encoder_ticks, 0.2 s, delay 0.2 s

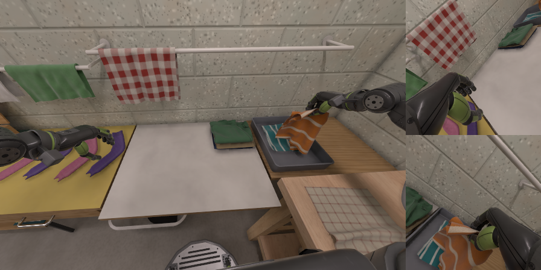R joints 81 90 -76 96 78 -44 15, 506 -526 245, 28 -2 -96, 96 -8 28, 0, tips 17 43 122, 21 58 126, 4 58 125, -12 52 122, -28 54 109. L joints 65 85 -62 124 78 -46 15, 449 288 213, 19 -9 -98, -87 45 -21, 46, tips 14 -17 124, 21 -77 125, 4 -77 126, -13 -78 122, -28 -80 109. Torso joints 435. Base. Head -8 45. Camera 102 -12 587, 70 -10 -71, -14 -99 0
2972,3077,1188,3143,2939,1553,2224,0,17,43,122,21,58,126,4,58,125,-12,52,122,-28,54,109,2792,3010,1342,3455,2936,1522,2223,46,14,-17,124,21,-77,125,4,-77,126,-13,-78,122,-28,-80,109,435,0,0,2048,1957,2560

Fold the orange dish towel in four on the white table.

2994,3175,1229,3258,2957,1520,2247,0,18,59,115,20,43,120,5,51,122,-12,51,122,-28,53,109,2792,3010,1342,3456,2936,1522,2223,46,15,-17,124,21,-77,125,4,-77,126,-13,-77,122,-28,-80,109,435,0,0,2048,1955,2561
